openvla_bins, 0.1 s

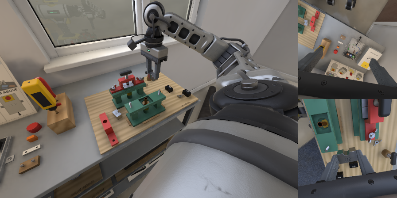R 18 -115 481, 0 71 70, -61 -56 57, 43. L -378 -88 -24, 0 72 69, -67 51 -54, 110. Base. Head -48 44. Camera 425, 0 -72 -69

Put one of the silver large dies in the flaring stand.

125 143 118 128 131 130 76 128 128 128 128 128 128 255 128 128 128 128 128
